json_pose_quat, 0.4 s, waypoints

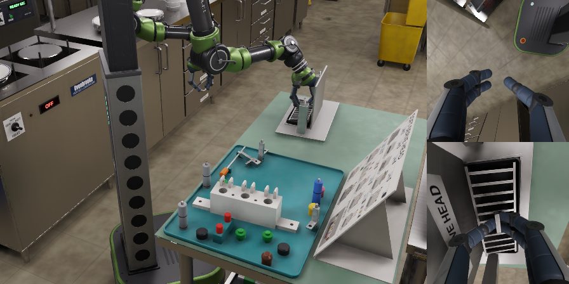R 546 -139 951, 5 -6 -100, -77 63 -8, 2, tips 0 -10 144, 12 9 147, -12 9 146. L 250 227 910, 19 1 -98, -98 -4 -19, 20, tips 0 19 145, 12 -18 147, -12 -18 147. Base. Camera -266 -1610 1772, 25 82 -51, 96 -29 0
{"right": {"position": [0.546, -0.139, 0.951], "rotation": [0.011, -0.429, 0.903, -0.038], "gripper": 0.002, "thumb": [0.000, -0.010, 0.144], "index": [0.012, 0.009, 0.147], "middle": [-0.012, 0.009, 0.146]}, "left": {"position": [0.250, 0.227, 0.910], "rotation": [0.071, -0.718, 0.689, -0.067], "gripper": 0.020, "thumb": [0.000, 0.019, 0.145], "index": [0.012, -0.018, 0.147], "middle": [-0.012, -0.018, 0.147]}, "base": [0.000, 0.000, 0.000]}

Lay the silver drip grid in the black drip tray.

{"right": {"position": [0.542, -0.141, 0.948], "rotation": [0.013, -0.432, 0.901, -0.047], "gripper": 0.000, "thumb": [0.000, 0.008, 0.135], "index": [0.012, -0.009, 0.138], "middle": [-0.012, -0.007, 0.138]}, "left": {"position": [0.249, 0.227, 0.911], "gripper": 0.021}}
